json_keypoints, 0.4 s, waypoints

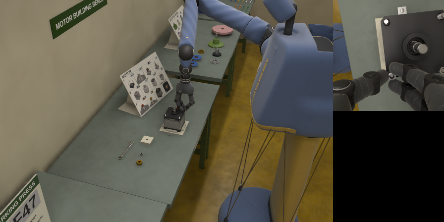R 553 -109 131, 0 3 -100, 94 -35 -1, 0, tips 0 -11 177, 15 10 178, -15 11 178. Base. Camera 417 1676 1319, 11 -82 -56, -99 -14 0
{"arm": {"points": [553.6, -112.4, 250.7, 544.0, -105.8, 130.9, 562.7, -112.7, 130.7], "thumb": [0.0, -10.9, 176.7], "index": [15.2, 10.1, 178.2], "middle": [-15.2, 10.6, 177.8]}, "base": [0.0, 0.0, 0.000]}

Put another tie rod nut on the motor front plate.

{"arm": {"points": [555.3, -107.7, 249.2, 549.4, -99.3, 129.3, 561.8, -115.0, 129.2], "thumb": [0.0, -7.5, 175.7], "index": [15.2, 6.0, 177.2], "middle": [-15.2, 7.7, 177.3]}, "base": [-0.3, -0.4, 0.000]}
